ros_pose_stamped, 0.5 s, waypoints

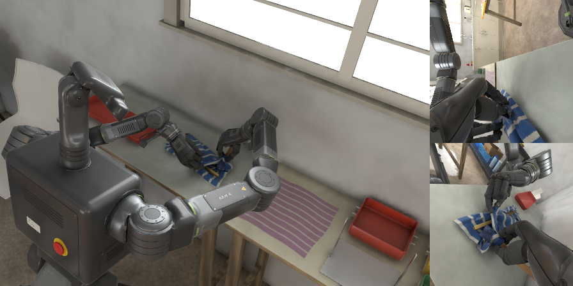R 604 -93 817, 10 4 -99, -37 93 0, 3, tips 22 45 122, 29 66 128, 7 60 127, -10 43 56, -22 42 51. L 501 -35 817, 54 -40 -74, 59 81 0, 0, tips 14 -40 125, 24 -49 125, 7 -51 128, -10 -43 56, -22 -41 51. Base. Camera -319 -608 1757, 65 41 -64, 58 -81 7
right_pose: {position: {x: 0.6040, y: -0.0925, z: 0.8168}, orientation: {x: -0.189, y: 0.981, z: 0.010, w: 0.053}}
right_gripper: {position: 0.0026}
right_thumb: {thumb_x: 0.0220, thumb_y: 0.0454, thumb_z: 0.1220}
right_index: {index_x: 0.0293, index_y: 0.0663, index_z: 0.1279}
right_middle: {middle_x: 0.0065, middle_y: 0.0596, middle_z: 0.1268}
right_ring: {ring_x: -0.0098, ring_y: 0.0428, ring_z: 0.0560}
right_little: {little_x: -0.0221, little_y: 0.0422, little_z: 0.0508}
left_pose: {position: {x: 0.5010, y: -0.0347, z: 0.8170}, orientation: {x: 0.289, y: 0.887, z: -0.112, w: 0.341}}
left_gripper: {position: 0.0000}
left_thumb: {thumb_x: 0.0138, thumb_y: -0.0397, thumb_z: 0.1251}
left_index: {index_x: 0.0244, index_y: -0.0486, index_z: 0.1252}
left_middle: {middle_x: 0.0065, middle_y: -0.0512, middle_z: 0.1280}
left_ring: {ring_x: -0.0098, ring_y: -0.0426, ring_z: 0.0563}
left_little: {little_x: -0.0217, little_y: -0.0414, little_z: 0.0511}
base: {forward: 0.0000, left: 0.0000, turn_left: 0.000}

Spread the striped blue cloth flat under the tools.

right_pose: {position: {x: 0.6067, y: -0.0960, z: 0.8185}, orientation: {x: -0.144, y: 0.988, z: 0.005, w: 0.054}}
right_gripper: {position: 0.0000}
right_thumb: {thumb_x: 0.0202, thumb_y: 0.0763, thumb_z: 0.1022}
right_index: {index_x: 0.0190, index_y: 0.0352, index_z: 0.1155}
right_middle: {middle_x: 0.0045, middle_y: 0.0364, middle_z: 0.1139}
right_ring: {ring_x: -0.0099, ring_y: 0.0431, ring_z: 0.0559}
right_little: {little_x: -0.0218, little_y: 0.0423, little_z: 0.0508}
left_pose: {position: {x: 0.5077, y: -0.0310, z: 0.8181}, orientation: {x: 0.313, y: 0.882, z: -0.119, w: 0.332}}
left_thumb: {thumb_x: 0.0210, thumb_y: -0.0830, thumb_z: 0.0990}
left_index: {index_x: 0.0165, index_y: -0.0281, index_z: 0.1145}
left_middle: {middle_x: 0.0031, middle_y: -0.0269, middle_z: 0.1113}
left_ring: {ring_x: -0.0100, ring_y: -0.0424, ring_z: 0.0562}
left_little: {little_x: -0.0211, little_y: -0.0407, little_z: 0.0516}
base: {forward: 0.0000, left: -0.0001, turn_left: 0.000}
